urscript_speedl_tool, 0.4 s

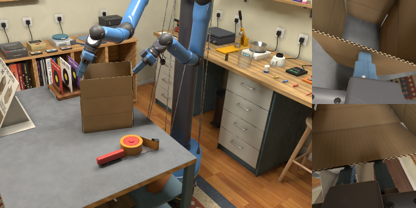R -362 639 1475, -41 89 -21, 27 -11 -96, 34. L -86 646 1551, -68 71 -19, -27 0 96, 0. Base. Camera 931, 2 48 88, 100 -3 0

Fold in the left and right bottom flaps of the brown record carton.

speedl(in_tool([0.153, -0.008, 0.067, 0.00, 0.11, -0.03]), a=5) # right
rq_move(255) # right
speedl(in_tool([-0.001, -0.001, 0.163, 0.01, -0.78, -0.02]), a=5) # left
rq_move(255) # left
set_base([0.000, 0.000, 0.000])
